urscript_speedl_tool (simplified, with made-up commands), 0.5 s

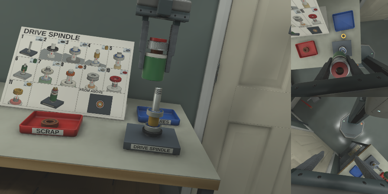R 472 -71 710, 0 100 0, -81 0 -59, 128. L 33 72 593, -1 100 0, 100 1 5, 57. Base. Camera 1173, 3 26 97, 99 -13 0

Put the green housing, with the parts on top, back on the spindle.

right: speedl(in_tool([0.000, 0.000, 0.000, 0.00, 0.00, 0.00]), a=5)
right: rq_move(0)
left: speedl(in_tool([0.005, 0.010, 0.122, 0.00, 0.00, 0.00]), a=5)
left: rq_move(161)
set_base([0.000, 0.000, 0.000])
